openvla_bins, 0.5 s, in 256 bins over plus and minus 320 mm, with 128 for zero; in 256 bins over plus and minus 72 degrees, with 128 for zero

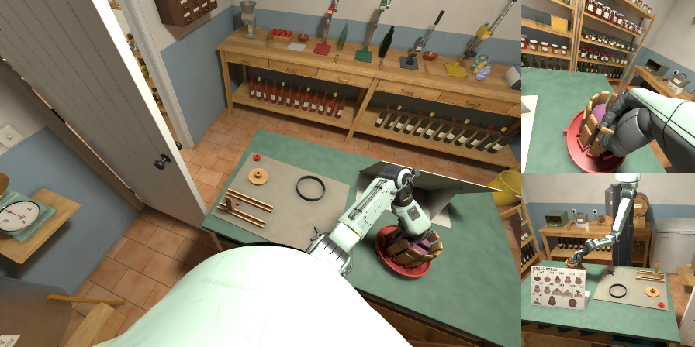R 550 199 770, 24 49 84, 46 71 -54, 8, tips 20 43 149, 32 69 151, 9 70 150, -14 51 67. Base. Camera 895, 0 -59 -80

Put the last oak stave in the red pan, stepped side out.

128 127 127 128 128 128 42 128 126 128 128 130 128 128 130 128 128 127 132 128 128 128
